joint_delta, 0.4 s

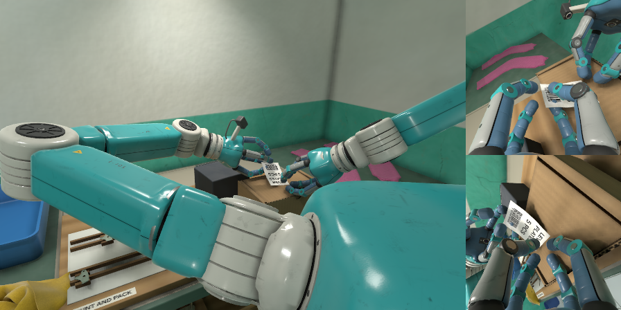R joints 130 22 -100 105 -126 28 130, 400 196 117, 36 71 -61, -82 -6 -56, 18, tips 0 -16 123, 15 0 123, 0 16 123, -15 0 123. L joints 62 98 -59 116 -13 36 -144, 464 257 141, 34 -87 -35, -81 -46 37, 24, tips 0 18 123, 19 0 123, 0 -19 123, -19 0 124. Torso joints 294. Base. Camera -200 258 415, 92 11 -37, 12 -99 0

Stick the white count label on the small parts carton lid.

R528508496496549484475508t500499500i506500502m500507503r500500500 L503505502505499498508500t500500499i500500500m500500500r501500500 B500500500
